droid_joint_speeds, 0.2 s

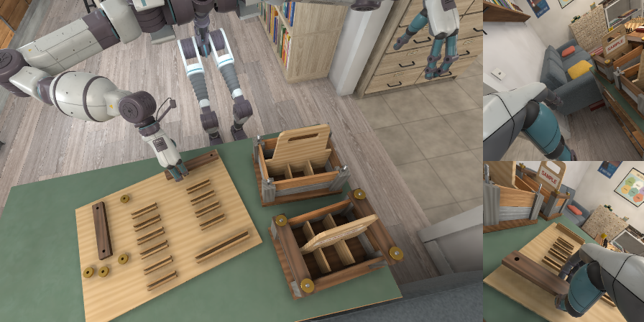R joints 119 77 -91 134 52 -64 60, 621 -283 803, -1 1 -100, 99 11 -1, 30, tips 22 33 153, 34 83 154, 9 83 154. L joints 83 72 -13 110 72 -93 24, 679 498 1046, 0 1 -100, -100 -1 0, 119, tips 21 14 152, 30 -130 154, 6 -130 154. Torso joints 280. Camera 1088 -155 1523, -49 11 -86, 34 94 -7

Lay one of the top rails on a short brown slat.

[0.14, 0.02, 0.00, 0.02, 0.14, -0.06, -0.05, 0.87, 0.000, 0.000, 0.000, 0.000, 0.000, 0.000, 0.000, 0.000, 0.000, 0.01, 0.00, 0.00, 0.00, 0.00, -0.01, 0.00, 0.00, 0.000, 0.000, 0.000, 0.000, 0.000, 0.000, 0.000, 0.000, 0.000, -0.002]
